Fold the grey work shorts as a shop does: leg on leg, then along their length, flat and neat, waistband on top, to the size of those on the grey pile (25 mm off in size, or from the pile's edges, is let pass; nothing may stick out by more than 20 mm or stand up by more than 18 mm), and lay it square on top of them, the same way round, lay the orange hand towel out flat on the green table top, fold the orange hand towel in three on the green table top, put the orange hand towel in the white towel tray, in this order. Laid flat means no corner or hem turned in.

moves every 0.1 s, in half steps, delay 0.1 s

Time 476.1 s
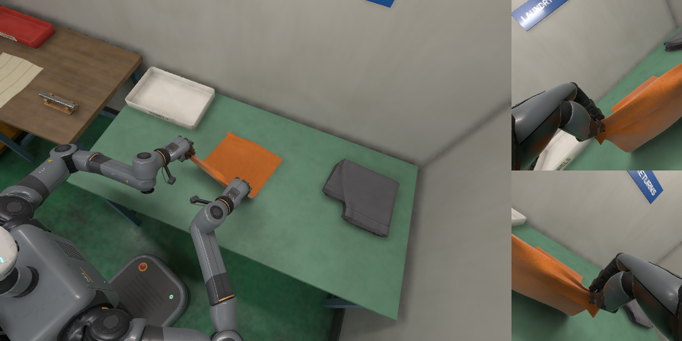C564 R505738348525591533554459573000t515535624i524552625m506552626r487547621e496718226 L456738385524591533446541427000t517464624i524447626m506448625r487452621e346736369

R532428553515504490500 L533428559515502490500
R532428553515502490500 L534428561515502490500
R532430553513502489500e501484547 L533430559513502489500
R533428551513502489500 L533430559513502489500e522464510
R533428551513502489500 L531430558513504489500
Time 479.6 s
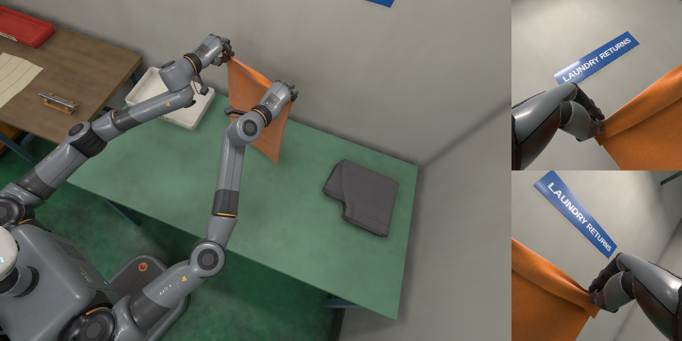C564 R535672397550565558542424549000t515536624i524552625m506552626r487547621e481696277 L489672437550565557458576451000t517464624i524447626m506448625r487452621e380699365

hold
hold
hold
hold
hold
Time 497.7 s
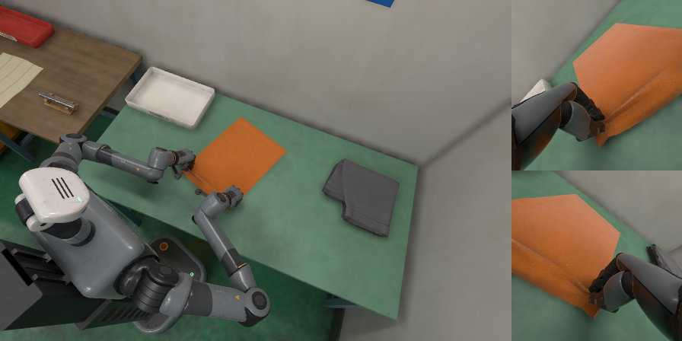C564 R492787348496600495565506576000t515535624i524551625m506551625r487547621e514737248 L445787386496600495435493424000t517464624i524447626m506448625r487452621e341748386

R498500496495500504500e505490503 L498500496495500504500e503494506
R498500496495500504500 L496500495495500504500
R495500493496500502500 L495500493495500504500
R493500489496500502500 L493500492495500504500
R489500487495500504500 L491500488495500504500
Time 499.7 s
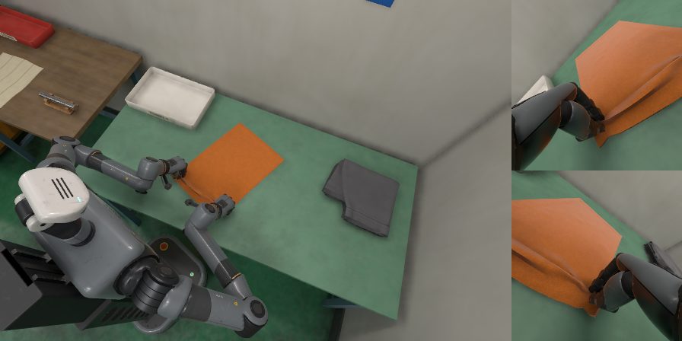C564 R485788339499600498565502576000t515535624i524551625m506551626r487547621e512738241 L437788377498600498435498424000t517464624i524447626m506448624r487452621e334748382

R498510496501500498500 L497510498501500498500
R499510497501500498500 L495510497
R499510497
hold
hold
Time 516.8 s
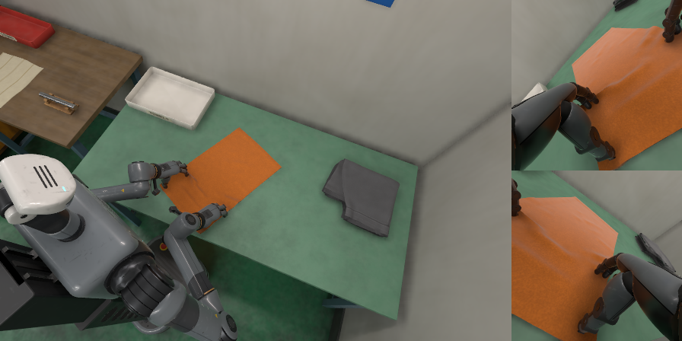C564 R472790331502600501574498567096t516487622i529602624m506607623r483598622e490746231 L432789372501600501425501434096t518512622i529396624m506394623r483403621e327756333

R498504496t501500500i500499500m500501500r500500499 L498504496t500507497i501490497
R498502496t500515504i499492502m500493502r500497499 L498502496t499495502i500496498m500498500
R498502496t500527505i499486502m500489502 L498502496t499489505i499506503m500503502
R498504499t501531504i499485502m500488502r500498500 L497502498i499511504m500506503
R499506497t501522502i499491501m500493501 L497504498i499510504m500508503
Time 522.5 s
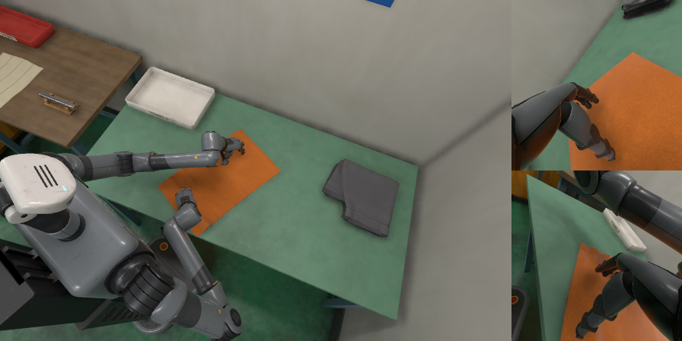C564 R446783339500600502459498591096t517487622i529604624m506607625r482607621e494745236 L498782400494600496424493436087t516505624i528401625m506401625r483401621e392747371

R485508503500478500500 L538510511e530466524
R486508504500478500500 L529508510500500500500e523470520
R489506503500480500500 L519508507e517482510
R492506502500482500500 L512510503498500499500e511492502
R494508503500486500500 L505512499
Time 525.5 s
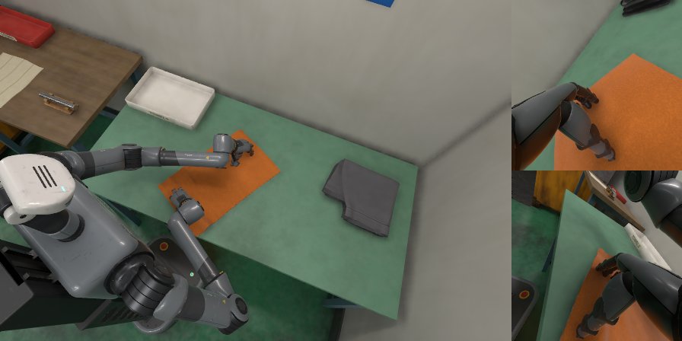C564 R441790341499600502440498580096t516487622i529607623m506607625r482607621e498743243 L504788402495600496424494436087t516505624i528401625m506401625r483401621e398741374

hold
hold
Rt501502501
Rt501503501 Li500500499
Rt501504501
Rt501504501
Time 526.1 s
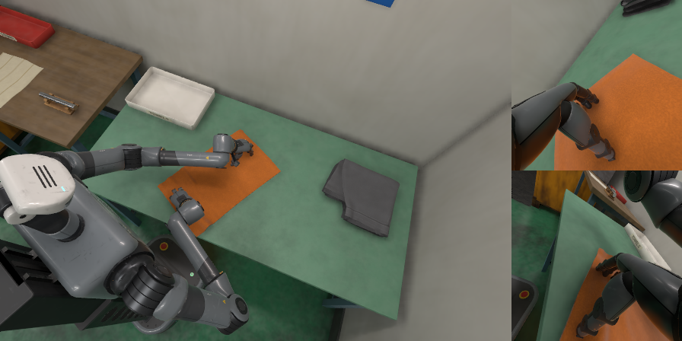C564 R442790341500600502439498580096t517489622i529607623m506607625r482607621e498743243 L504788402495600496424494435087t516505624i528401625m506401625r483401621e398741374

Rt501504501
Rm500501500
Rt501503501
Lm500500499
hold
Rt500502500
Rm500499500
Lm500501501
hold
Rm500499501
hold
Rt500502500
hold
Rt500502501
Li500501500
Rm500499500
hold
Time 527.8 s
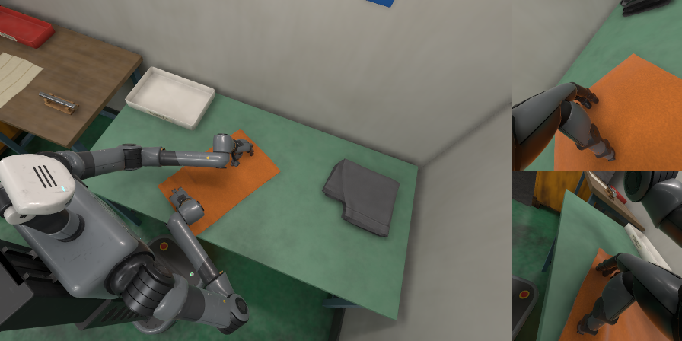C564 R441790341500600502440498580096t517491623i529607623m506607625r482607621e498743243 L504788402495600496424494436087t516505624i528401624m506401624r483401621e398741374

Rt501501500 Li500501501m500501501
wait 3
Li500501500
L499510502
L501508503
R502504501 L502508504
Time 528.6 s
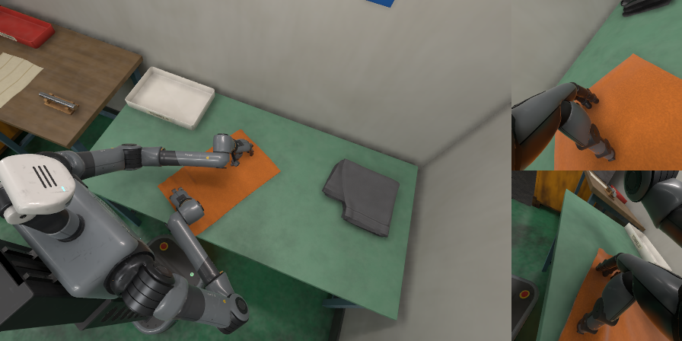C564 R442790341500600502439499580096t518492622i529607623m506607625r482607621e498743243 L504788402495600496424494436086t516505624i528402625m506402625r483401621e398741374

L506508506
L506508506m500498500
L505508507
L507508508i500499499m500497500
L506508510m500497500
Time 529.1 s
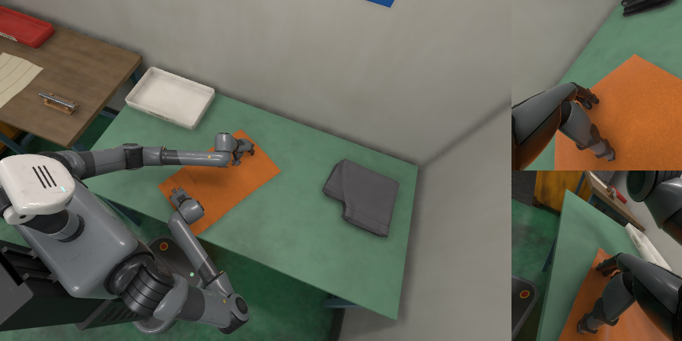C564 R442790341500600501439499580096t518492622i529607623m506607625r482607621e498743243 L506788403495600496424493436086t516505624i528403625m506403625r483401621e400739374

R502506504500498500500 L505506512498498503500i500498499m500497500
R504504505 L501506510i500498500m500496500
R507504504500498500500t499500500 L498508511499496502500i500498500
R507504504500498500500 L497508512
R508504507500498500500 L497506512497496501500
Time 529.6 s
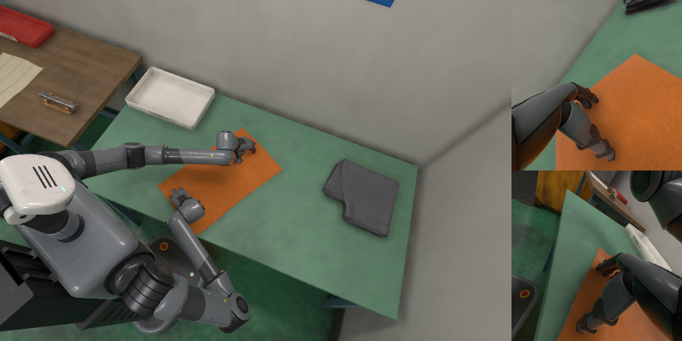C564 R442790341500600502438499578096t518491622i529607623m506607625r482607621e499742244 L507788405495600496425493434088t516505624i528401624m506400625r483401621e402738374

R508504507499498502500 L498506515
R509504508500496500500 L498508515499496502500
R509504508500496500500t498501500 L497508517m500499500
R509504508500496500500 L497508517498496503500
R511504509500496500500 L496508519498494503500
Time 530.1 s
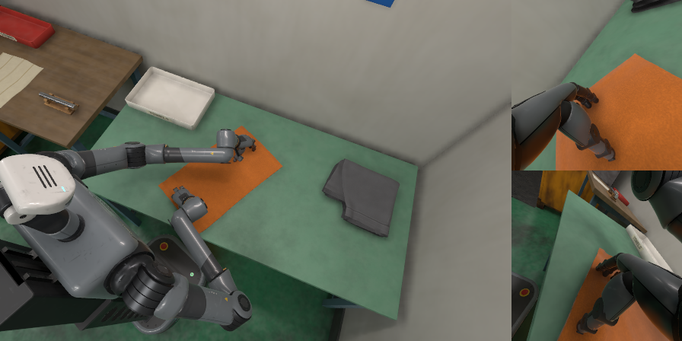C564 R444790343499600501436499577096t517492622i529607623m506607625r482607621e501741246 L507788408495600496426493433088t516505624i528401624m506400624r483401621e403737374

R513504510500496500500 L496508519499494502500i500500501
R512504512500496500500 L495508520499494502500i500501501m500500501
R510504511500496500500 L495508520
R510504511500496500500 L495508520496494502500i500501500
R513504510500496500500 L495508520498494503500
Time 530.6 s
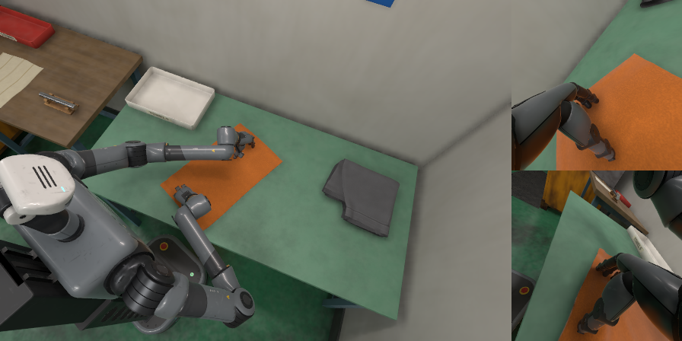C564 R446790345500600502433499574096t517492622i529607623m506607625r482607621e503740248 L506788413495600496429493430087t516505624i528401625m506400625r483401621e404736375

R511504509499494502500 L496508519499494502500
R509504508t500500499 L496508519499494502500m500500499
R509504508500496500500 L495508516i500499499
R509504508t500501500 L496508514498496503500
R508504507500498500500t500501501 L496508514499496502500
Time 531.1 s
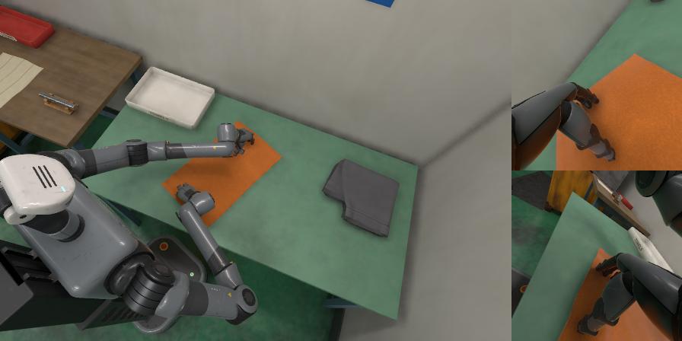C564 R449790347499600501430498571096t517492622i529607623m506607625r482607621e504738250 L506788417495600495432493427087t516505624i528402625m506401624r483401621e405735375

R506504506500498500500 L497506512497496501500m500499501
R506504506500498500500 L496506511
R506504506500498500500 L497508510499498502500
R506504506500498500500t500501500 L497508510499496502500
hold
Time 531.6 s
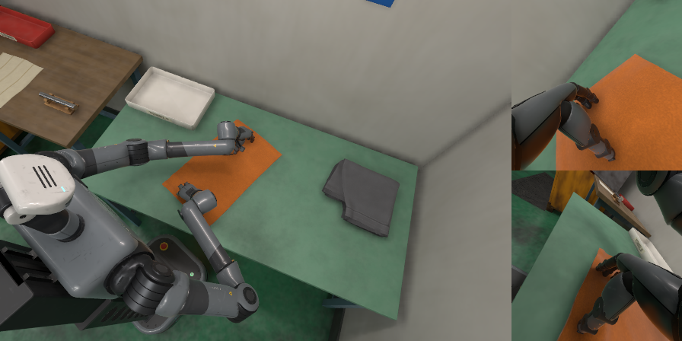C564 R450790347499600502429499570096t518492622i529607623m506607625r482607621e505737251 L506788419496600495433494426087t516505624i528401624m506401625r483401621e405734375

R502504504 L497508505
R502504504
hold
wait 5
R502496501t499512503i499495502m500495500r500495500 L496498502t500497499i499506500m500505500r500505500
R502486501t499517502i499489502m500489500r501489500 L498490503t500491499i499512500m500511500r501510500
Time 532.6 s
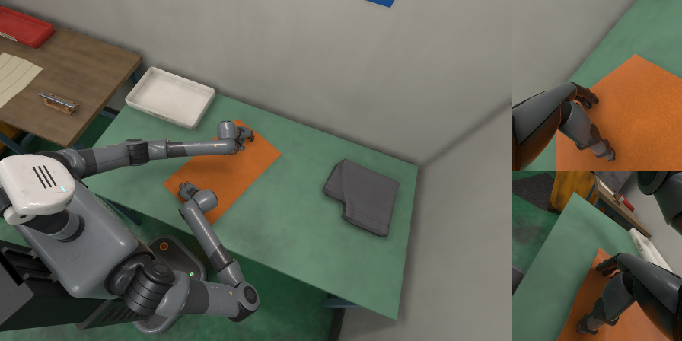C564 R450789348499600501429499570090t517497624i529604624m506604625r482604621e505737251 L505787420495600495434493425081t517503624i528405624m506404625r483404621e405734375

R501480503t499515501i499489501m500488500r501488500 L499484502t500490499i499513500m500512500r501512500
R500478500t500509500i499489500m500488500r501489500 L500478500t500489500i499513500m500512500r501512500
R501480498500504500500t500507499i499491499m500488500r501488500 L498478499t500487500i499511500m500512500r501512500
R502480501500510500500t500508500i499489500m500488500r501488500 L500480500t500488500i499505500m500507500r501506500
R508480502500516500500t500507500i499489500m500488500r501488500 L498484503t500496500i500504500m500505500r500505500
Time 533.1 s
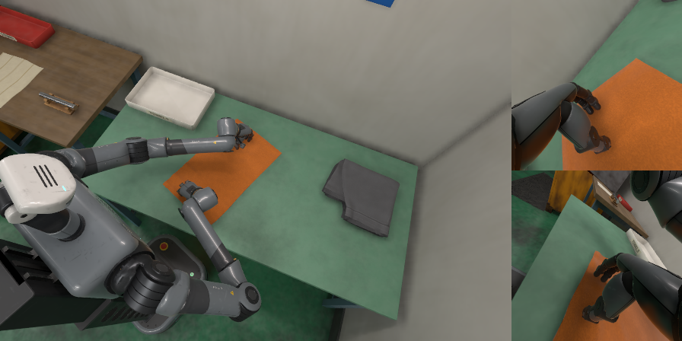C564 R451784348499600501431499572057t517513624i527586625m506586625r484586621e506736251 L505783420495600494435492425048t517486624i526422624m506421625r485421621e405733376

R518480506500520500500t500502500i499489500m500495500r500495500 L496482507t500497500m500503500r500503500
R528482507499522502500t500501500i500495500m500495500r500495500 L492482509t500499500m500501500
R536482509499526502500t500498500i500499500m500499500r500496500 L489482510503500499500t501492499i500505499m500503499
R548480514498528499500t500509498i500495499m500496499 L485482514t500499500i500501500m500501500
R557478517498528499500t500501500i500498500m500498500 L482482519i500499500
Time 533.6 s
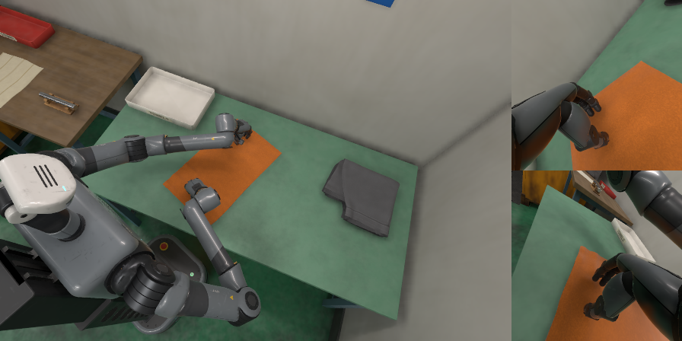C564 R459779350499600501449499586043t517517624i526576625m506578624r485577621e506735247 L503778423495600496435494425038t517480623i526426624m506424624r485423621e403733379

R567480520500528500500t500505500i500497500m500498500 L481484524
R574482524500528500500t500497500i500501500 L480484526500498500500
R580482526500530500500t500498500i500501500 L480484526
R585480529498532499500 L479484527501500498500
R584482531498532499500 L479486527
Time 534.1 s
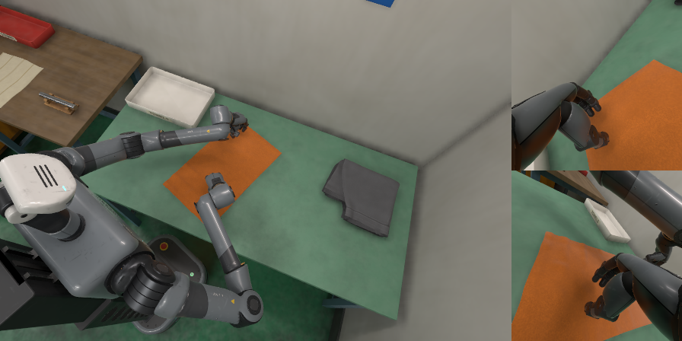C564 R480774357499600500474500597041t517518623i526575625m506576624r485576621e508732247 L498774430496600496435494424042t517483624i526424624m506424625r485423621e399732382

R582484534500532500500 L483488525
R578488534500532500500 L489488523
R573490533500532500500 L492490521503498499500
R568490535501532498500 L493490519
R563490539501532498500 L493492519
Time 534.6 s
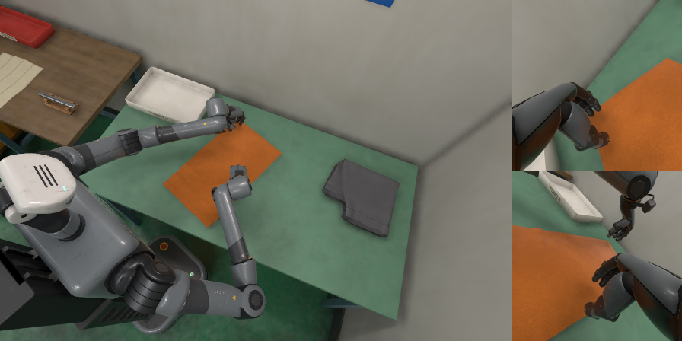C564 R501771366499600500504500600042t517518624i526575625m506576624r485576621e509732253 L495771436497600497435496424042t517483624i526424624m506424625r485423621e397731384

R562490545498530499500 L494492518
R558492548498530499500 L494494518501500498500
R557494549501528498500 L497494517
R554494550501528498500 L496494514
R551494551500526500500 L497494512
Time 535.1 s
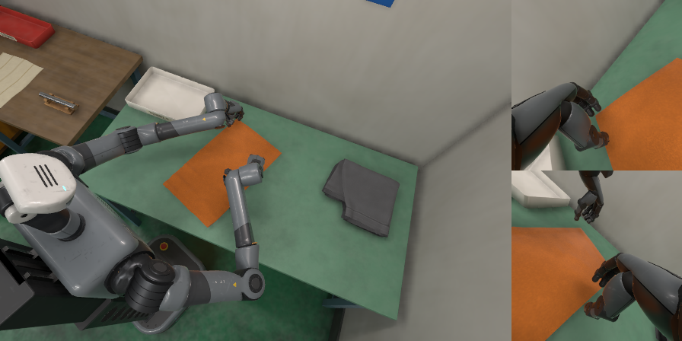C564 R518768379499600499534501594042t517518624i526575625m506576624r485576621e509732266 L494769441497600498435496424042t517483624i526424624m506424625r485423621e397729385

R549496552500524500500 L497494512
R544496551501524498500 L497496512
R542496550501522498500 L497498512501500498500
R541498549501520498500 L498498511
R539498548501520498500 L498498508
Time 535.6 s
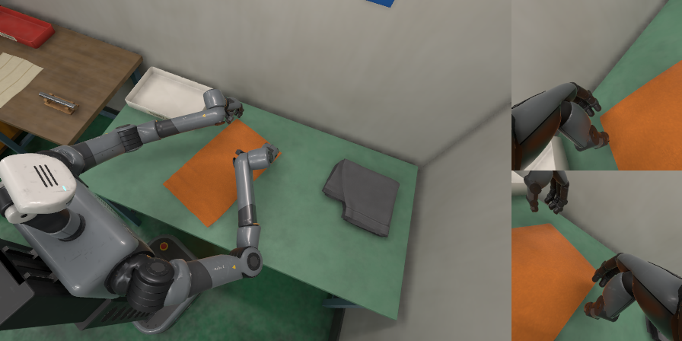C564 R531768393499600499553501585042t517518624i526576625m506576624r485576621e507730282 L493768444498600498435497424042t517483624i526424624m506424625r485423621e397728386

R536498546501520498500 L499496509
R534498545501518498500 L499498509502500501500
R534500545501518498500 L499498506
R530500543500516500500 L499500506
R517500526501510498500 L500498504501500498500
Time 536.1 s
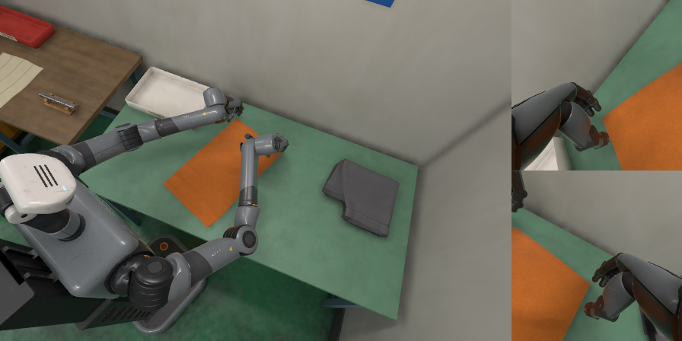C564 R540767404498600499566502575042t517518624i526576625m506576624r485576621e502724298 L493768446498600499435498424042t517483624i526424624m506424625r485423621e398727386

hold
R501500498
hold
L500500500
hold
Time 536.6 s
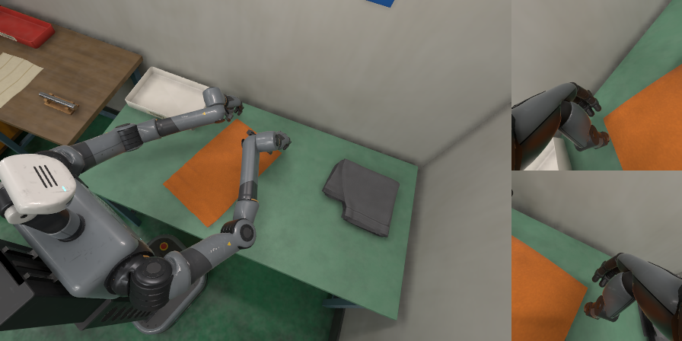C564 R540767405499600500566500575042t517518624i526576625m506576624r485576621e501724299 L493767446498600499435498424042t517483624i526424624m506424625r485423621e398727386

hold
R498500499
hold
hold
hold
R494500494t500496500i500504500m500504500r500504500 L496502495t500504500i500496500m500496500r500496500
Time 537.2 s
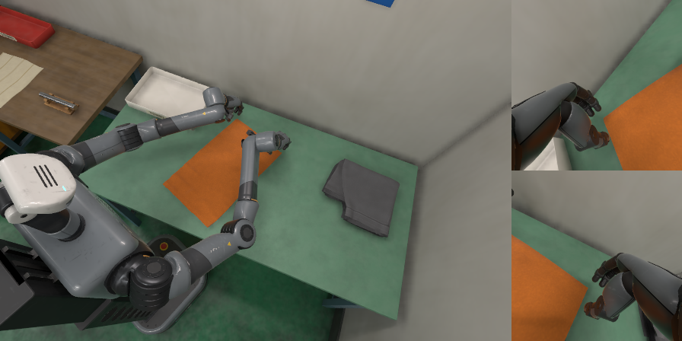C564 R540767405500600500566500575042t517518624i526576625m506576624r485576621e501724299 L493767446498600499435498424042t517483624i526424624m506424625r485423621e398727386

R490502489 L490502489
R487502486 L486502487r500497500
R483502485 L485504486500502500500
R482506483i500501500 L482506483
R480510479e510512476 L480510479e468518502
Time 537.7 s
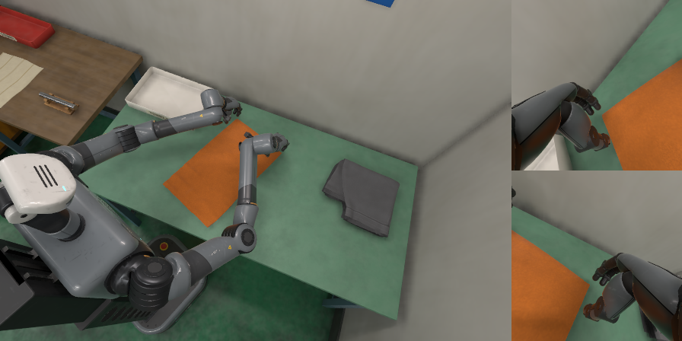C564 R536768401500600500566500575049t517514624i527579625m506580624r484580621e502727294 L489769443498600499435498424049t517486624i527420624m506420625r484420621e393731386

R477514475 L477512475
R474514473 L476514474500502500500
R473518470 L474520473
R473522470 L472522472
R472526472 L474526473500502500500
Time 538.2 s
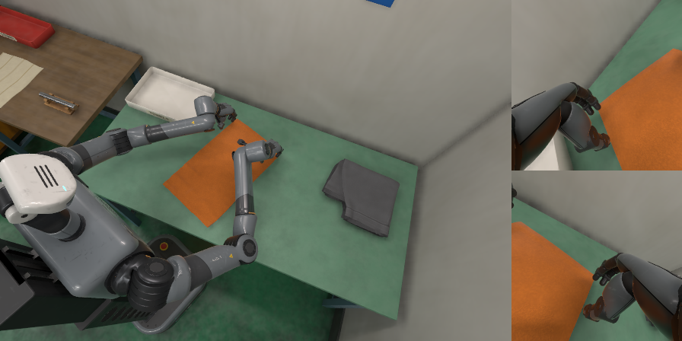C564 R530772395500600500566500575050t517514624i527580625m506580624r484580621e503733286 L483772437499600499434499425049t517486624i527420624m506420625r484420621e383738385

R474528473 L476528474
R477530475500502500500 L478530478
R478530478 L480530479498502499500
R482530483 L485528482
R486530485 L486528485500500500500
